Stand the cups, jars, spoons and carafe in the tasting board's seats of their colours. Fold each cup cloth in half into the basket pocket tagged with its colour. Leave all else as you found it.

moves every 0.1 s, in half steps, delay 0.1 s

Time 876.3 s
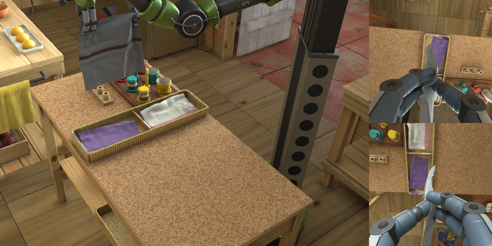C538 R466658600496600497567501426000t500497642i512503644m488504645e536631648 L427659573496600505443494582000t500504646i512498647m488495648e510649579

hold
hold
hold
hold
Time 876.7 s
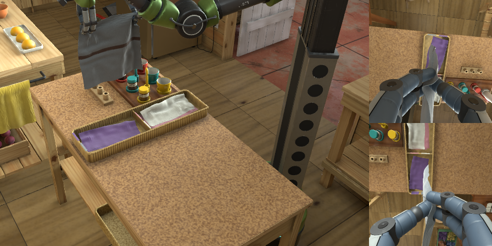C538 R466658600496600497567500426000t500497642i512503644m488504645e536631648 L427659573496600505443494582000t500504646i512498647m488495648e510649579

hold
hold
hold
hold
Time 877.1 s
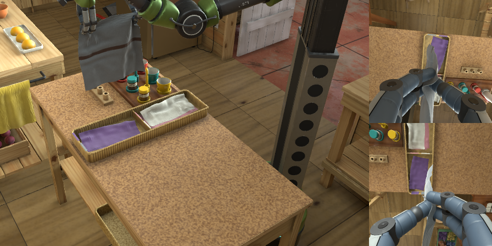C538 R466658600496600497567501426000t500497642i512503644m488504645e536631648 L427659573496600505443494582000t500504646i512498647m488495648e510649579

hold
hold
hold
hold
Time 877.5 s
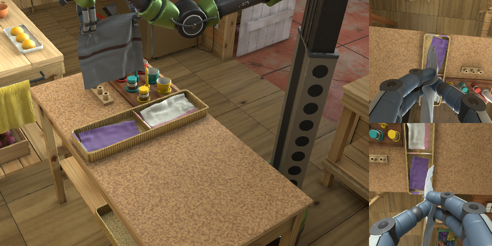C538 R466658600496600497567500426000t500497642i512503644m488504645e536631648 L427659573496600505443494582000t500504646i512498647m488495648e510649579

hold
hold
hold
hold
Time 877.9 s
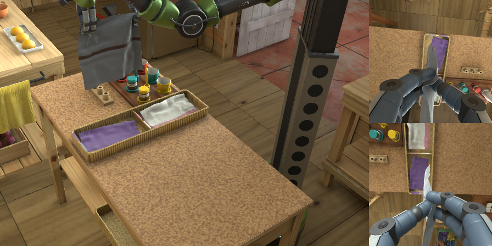C538 R466658600496600497567500426000t500497642i512503644m488504645e536631648 L427659573496600505443494582000t500504646i512498647m488495648e510649579

hold
R506500505 L504500502
R506508505e498500500 L504508502e498504500
R506518505e498510500 L504518502e498514500
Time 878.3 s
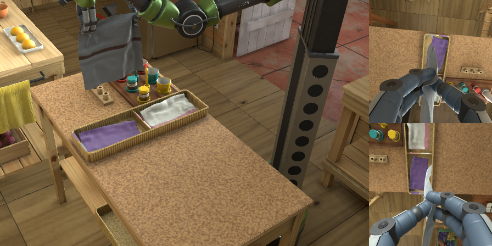C538 R466658600496600497567500426000t500497642i512503644m488504645e536631648 L427659573496600505443494582000t500504646i512498647m488495648e510649579

R504532504e498522500 L504530502e498528500
R504542504e498534500 L504542502e498538500
R504554504e498544502 L504554502e500548500
R504562504e498552502 L504560504e500554500
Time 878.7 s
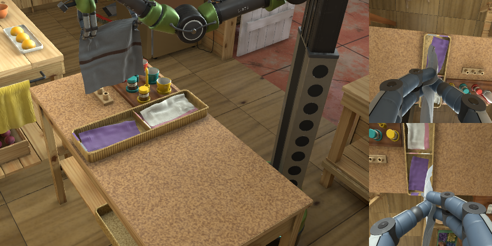C538 R466664600496600497567501426000t500497642i512503644m488504645e536635648 L428664573496600505443494582000t500504646i512498647m488495648e510654579

R504562504e498554502 L504562504e500556500
R506562505e498554502 L504560504e500556500
R506554505e498548500 L504554502e498550500
R506554505e498546500 L504552502e498550500
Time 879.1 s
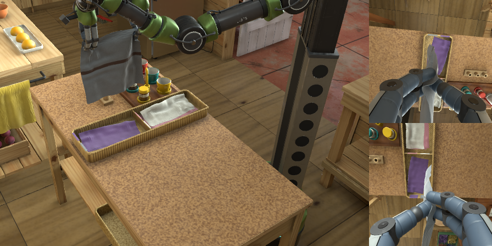C538 R466674600496600497567500426000t500497642i512503644m488504645e536645649 L428675573496600505443494582000t500504646i512498647m488495648e510663579

R504554504e498546500 L504554502e498550498
R504552504e498546500 L504554502e498550500
R504554504e498546502 L502554502e498550500
R504556504e498548502 L502556502e498552500
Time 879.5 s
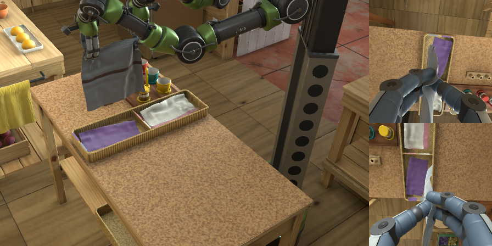C538 R466683600496600497567501426000t500497642i512503644m488504645e536654648 L428684573496600505443494582000t500504646i512498647m488495648e510672579

R504558504e498550502 L504558502e498554500
R504556504e498548500 L504556502e498552500
R504552504e498546500 L504552502e498550500
R506552505e498548500 L504552504e498550500
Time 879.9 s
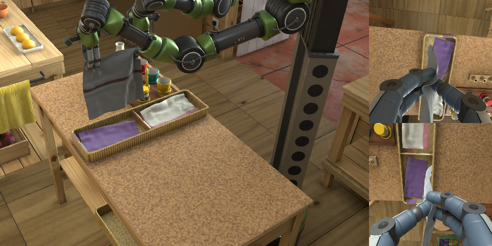C538 R466692600496600497567500426000t500497642i512503644m488504645e536663649 L428693573496600505443494582000t500504646i512498647m488495648e510682579

R506554505e498548500 L504552504e498550500
R504552504e498546500 L504552504e498550500
R504554504e498548500 L504554502e498552500
R504556504e498548500 L502556502e498552498
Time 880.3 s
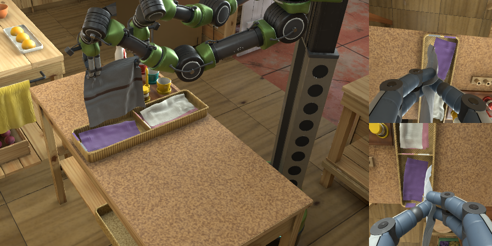C538 R466701600496600497567501426000t500497642i512503644m488504645e536672649 L428702573496600505443494582000t500504646i512498647m488495648e510690579

R504556504e498550500 L502556502e498552498
R504556504e498550500 L502556502e498552500
R504556504e498550500 L504556502e498554500
R504556504e498550500 L504554502e498554500
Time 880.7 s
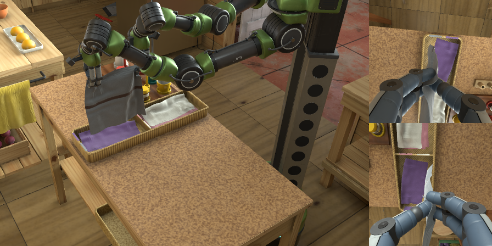C538 R466710600496600497567501426000t500497642i512503644m488504645e536681648 L427711573496600505443494582000t500504646i512498647m488495648e510700579

R504550504e498546500 L504548502e498550498
R504542504e498538500 L504540502e496542498
R504530504 L504528502e498530496
L504516502
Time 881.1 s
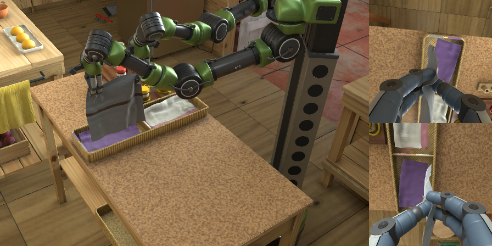C538 R466718600496600497567501426000t500497642i512503644m488504645e536690648 L428719573496600505443494582000t500504646i512498647m488495648e510708579

hold
hold
hold
R504508502 L502508502
R502518502498502498500 L500516502
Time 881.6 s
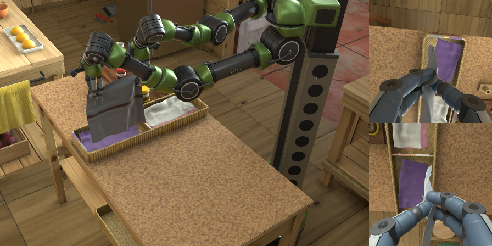C538 R466720600496600497567501426000t500497642i512503644m488504645e536692648 L428720573496600505443494582000t500504646i512498647m488495648e510711579

R502528502498504498500 L502526502
R502532504498504498500 L502530504
R504536504498504498500 L502534504
R506536505496504498500 L500534504
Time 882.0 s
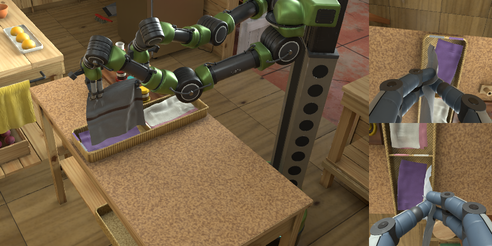C538 R466723599497600497566499425000t500497642i512503644m488504645e536693649 L427724573496600505443494582000t500504646i512498647m488495648e511713579

R504536504496504498500 L500532504
R503534506 L502530504
R501530506 L504528504
R501526506 L502524504498500500500
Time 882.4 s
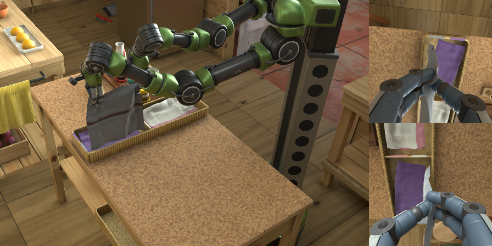C538 R466729600499600495564497424000t500497642i512503644m488504645e535697650 L427729573496600505443494582000t500504646i512498647m488495648e512716580

R501522508 L502520504
R499522510 L499518508
R499520512 L499518510
R497518512 L497516512
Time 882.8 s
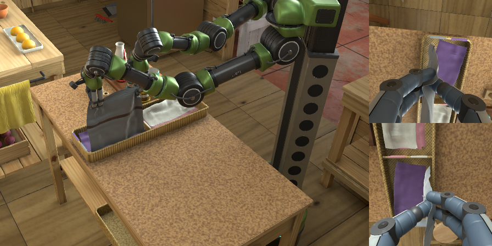C538 R465734600499600495564497423000t500497642i512503644m488504645e535700650 L427733574497600504443495582000t500504646i512498647m488495648e512718581

R495516516 L495516514
R490516519 L490516517
R488516525 L486516523
R486516527 L484516527
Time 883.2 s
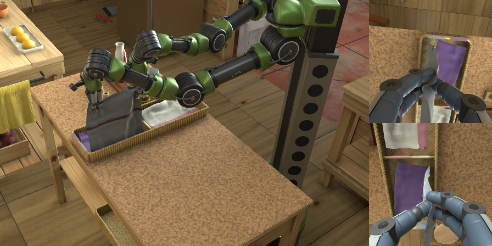C538 R464737602499600495564497423000t500497642i512503644m488504645e535703651 L426736575497600504443495582000t500504646i512498647m488495648e512719582

R485516529 L483516529
R486518527500502500500 L486518527
R486520527 L486520527502500502500
R486522527 L488522527
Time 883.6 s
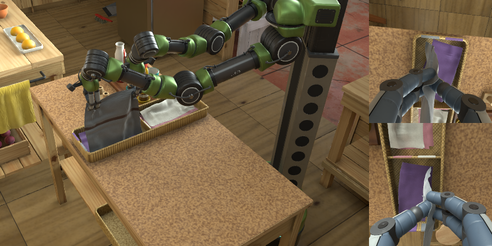C538 R461740606499600495564497423000t500497642i512503644m488504645e534706654 L423739579497600504443495582000t500504646i512498647m488495648e511719584

R487524529500504498500 L487526529502500504500
R487526529498504498500 L487528529
R487526529 L488528527502500504500
R488526527498504500500 L488526525
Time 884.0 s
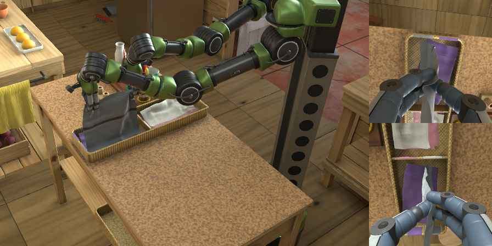C538 R459744610499600495563496422000t500497642i512503644m488504645e532708656 L420744583495600505443493582000t500504646i512498647m488495648e512720586

R488524527 L488526525502500504500
R488526527498502500500 L486524525
R488524525 L486524525
R488524525 L486522523502500502500
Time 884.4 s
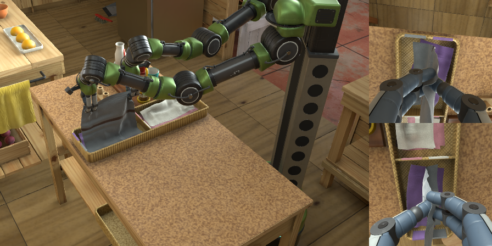C538 R456748614500600494561496421000t500497642i512503644m488504645e531711658 L418748587494600506443492582000t500504646i512498647m488495648e512722588

R488524525 L486522523
R488526527498500498500 L488522523502500502500
R488526525 L488522523502500502500
R486526525 L488524525
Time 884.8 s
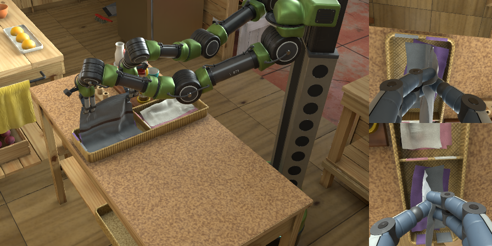C538 R454752617500600493561495421000t500497642i512503644m488504645e530714661 L415752591493600507443490582000t500504646i512498647m488495648e511721590

R488526525498500500500 L488524525502498502500
R488524525 L490524525
R490524523498500500500 L490524523
R490522521 L490524521
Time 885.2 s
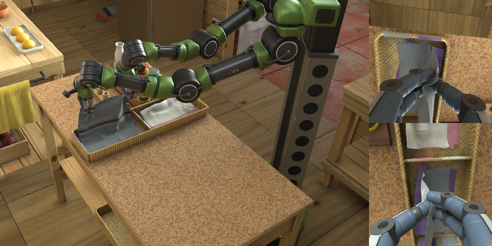C538 R451757621501600493562493421000t500497642i512503644m488504645e529716663 L413756594492599508443489581000t500504646i512498647m488495648e511721591

R490520521498500500500 L490522519502500502500
R490518519 L492520517
R492514519498500500500 L495516516
R495512516 L495512514
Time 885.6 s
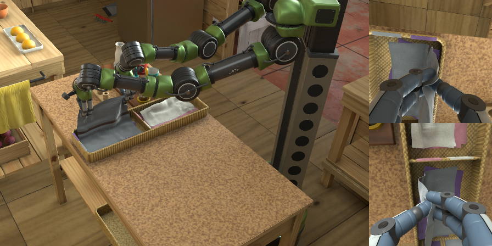C538 R449760624501600492562493422000t500497642i512503644m488504645e529718665 L411760597492599509442488581000t500504646i512498647m488495648e510720593

hold
R501504506
L502498504
hold
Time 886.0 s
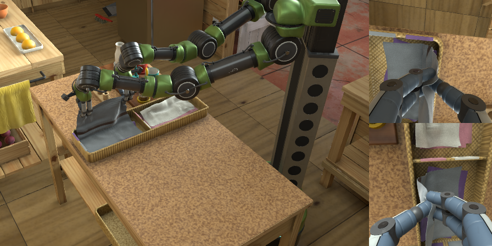C538 R448762625502600491562492422000t500497642i512503644m488504645e528718666 L410762599492599509442488581000t500504646i512498647m488495648e510720593

L504496504500498500500
hold
hold
hold
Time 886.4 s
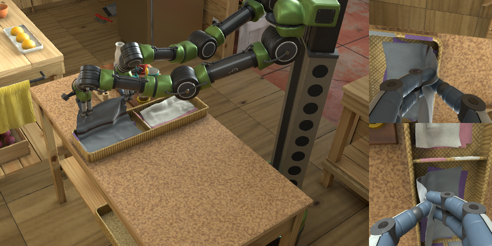C538 R448762625502600491562492422000t500497642i512503644m488504645e528719666 L409762599492599509442488580000t500504646i512498647m488495648e510720594

R504504502498500498500 L504504500
R504510502 L506510499500502500500
R504516502 L506516499500502498500
R504520502498500500500 L506520499
R506522503 L506520499498502498500
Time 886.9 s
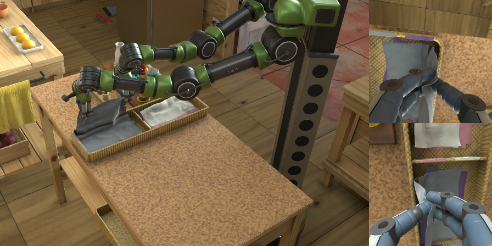C538 R448764625502600491561491422000t500497642i512503644m488504645e528718667 L410764599492599509442488581000t500504646i512498647m488495648e510720593

R506524503498500500500 L508522497
R506522499 L510520495
R509520495498498498500 L513520493500500498500
R511518491 L513518489
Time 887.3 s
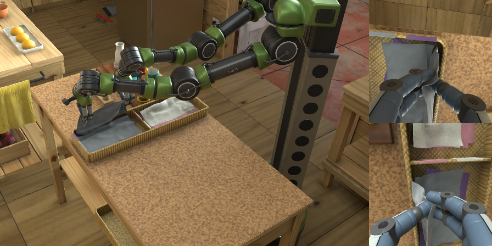C538 R448768625503599490561490422000t500497642i512503644m488504645e528720667 L410767598493599509443489581000t500504646i512498647m488495648e510720593

R513518489 L515518487
R515518487498500500500 L517518485
R515518485498500500500 L517518485
R517518485 L518516484500498502500
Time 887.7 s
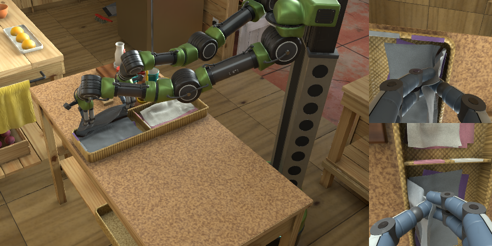C538 R450771623504599489562489422000t500497642i512503644m488504645e529720666 L412771596494599509442489581000t500504646i512498647m488495648e511722592

R517518485498500500500 L518518484
R517518487 L518518484
R517518487498498500500 L515518485
R515518487 L515520485
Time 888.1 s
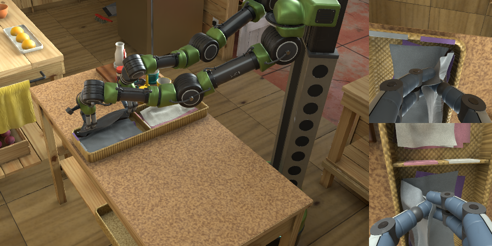C538 R452774620504599488562488422000t500497642i512503644m488504645e530721665 L414774593493599509442489581000t500504646i512498647m488495648e513727591

R515520487 L515520485
R515520485498500502500 L516520483
R517520485 L516520483
R517520485498500504500 L516520483
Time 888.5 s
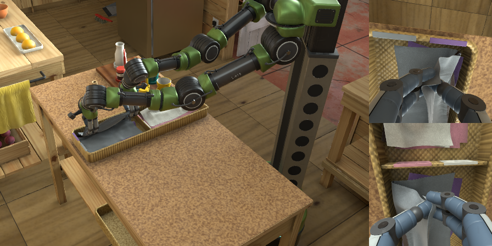C538 R454778618504599488563488423000t500497642i512503644m488504645e531722664 L416778590493599509442489581000t500504646i512498647m488495648e515729590

R515518487 L515518485502498500500
R513516489 L515518487
R513514491498500502500 L513516487
R513512491 L513514489500500502500
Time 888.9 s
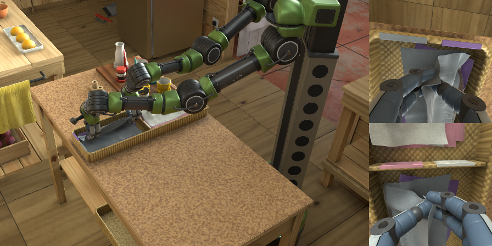C538 R456781615502599487563488423000t500497642i512503644m488504645e533724663 L418781587493599510441488580000t500504646i512498647m488495648e517731588

R511512493498500502500 L511510493
R508506497 L508504497
hold
hold
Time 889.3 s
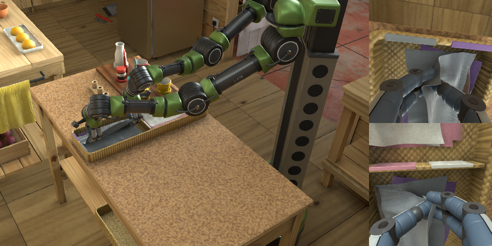C538 R457783613502599486563488423000t500497642i512503644m488504645e534725663 L419783585492599510441488580000t500504646i512498647m488495648e518734588

hold
R506502501 L506502499
R508504499 L508506497
R512510495498500500500 L513508493
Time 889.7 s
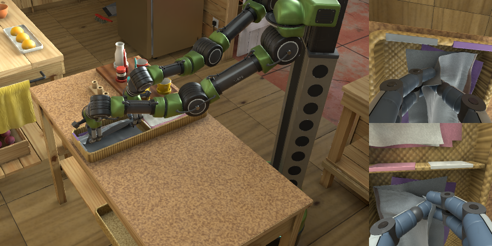C538 R457784613502599486563488423000t500497642i512503644m488504645e534725663 L420784585492599510441488580000t500504646i512498647m488495648e518734588

R514512495496500502500 L513510491498500498500
R515512493 L513510489
R515512493 L513510491
R513512493498500502500 L513510491
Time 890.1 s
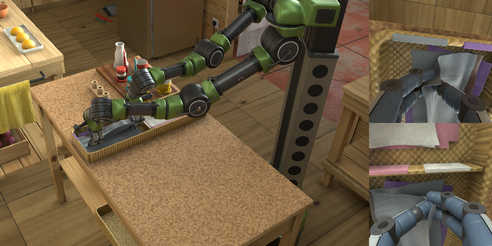C538 R459786612501599484563487423000t500497642i512503644m488504645e536727663 L421786583493599509441489580000t500504646i512498647m488495648e519735587

R510512495 L511510493498498500500
R510512495498500502500 L511510493
R510510495 L509510495496498498500
R508510497498500502500 L508510497
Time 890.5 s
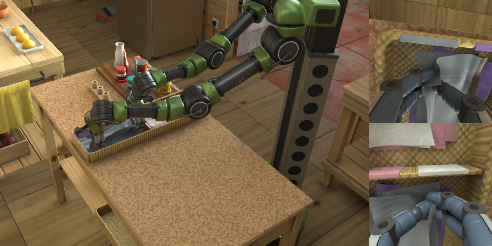C538 R460788610500599484563487424000t500497642i512503644m488504645e537728663 L422788582493599508441489580000t500504646i512498647m488495648e520736587

R508508497m500488494 L508508499t500478487
Rt500507497i500493497m500492496 Lt500485491i500511493m500514492
Rt500498501i500501500m500501499 Lt500498497i500500498m500503497
Rt500492504i500507502m500506502 Lt500507499i500492499m500495498
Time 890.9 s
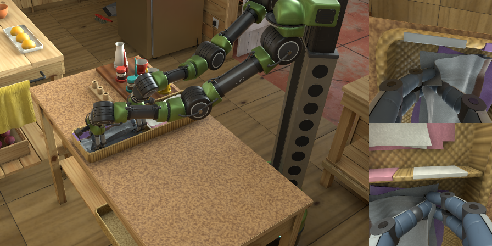C538 R461789609500599483563487424000t500497642i512503645m488504645e537729663 L423789581494600507440491580000t500504646i512498647m488495648e521737587

Rt500490504i500508502m500507502 Lt500509500i500491500m500494499
Rt500490504i500507502m500506502 Lt500509501i500492500m500494499
Rt500496501i500504501m500503500 Lt500504501i500496501m500496500
Ri500501500 Lm500499500
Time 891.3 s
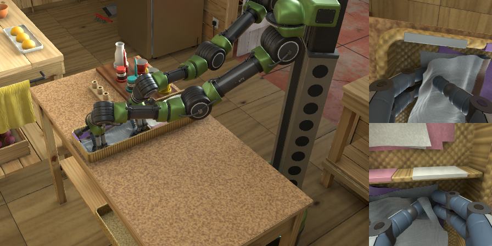C538 R461790609500599483563487424007t500487646i512511647m488511647e537729663 L423789581494600507440491580007t500513645i512489646m488489646e521737587

Rt500498500i500503500m500503500 Lt500502500i500497500m500497500
Rt500498500m500503500 Li500498500
Ri500502500
hold
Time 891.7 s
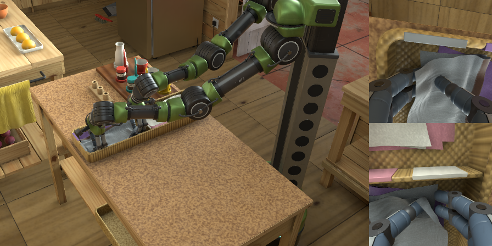C538 R461790609500599483563487424011t500485646i512514647m488514647e537729663 L423789581494600507440491580011t500515645i512487647m488486646e521737587

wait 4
R502498502496498498500 L504496500498500498500
R504498502492498495500 L504494500496500498500i500501500
R504498504491500491500 L504494500494500495500i500499500
R506498505489500489500 L504492500492500495500i500499500
R506498503487500487500 L506492499492500495500i500499500
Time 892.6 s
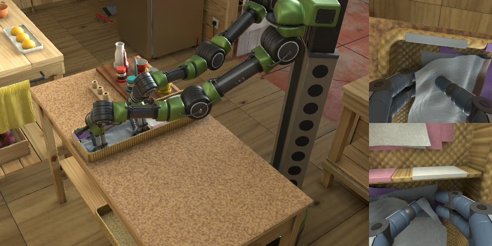C538 R461790609502598480563483424012t500485646i512514647m488514647e537730664 L423789581496600506440493580012t500515645i512487647m488486646e520737587

R506498503485500487500 L506490499492500495500
R506498501485500487500 L508488497492500495500i500501500
R508498501485498487500 L509486495492500495500
R508498499485498487500 L509484493492500497500
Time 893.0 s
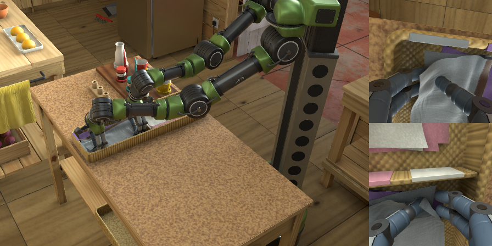C538 R462790609509596473562473426012t500485646i512514647m488514647e535730666 L424788580498600502440498580012t500515645i512486647m488486646e520736587

R510498499485498487500 L509482491492500497500
R510498497485500487500 L511480491
R512498497487500487500 L511478491494500497500
R512498497489500489500 L513478491496500500500
